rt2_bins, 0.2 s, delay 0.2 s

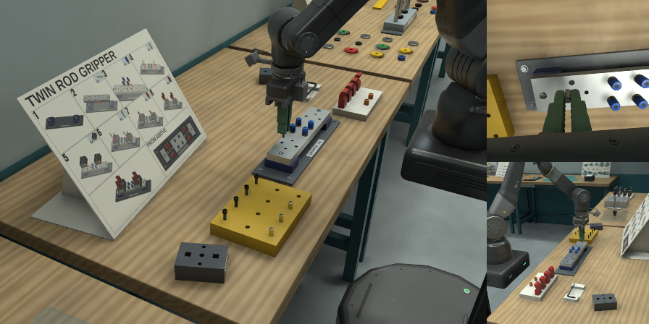R 424 258 91, -1 0 -100, 1 -100 0, 7. Base. Camera 54 1173 616, 39 -75 -53, -88 -47 1

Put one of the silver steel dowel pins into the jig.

0 128 127 128 128 128 128 255 128 128 128
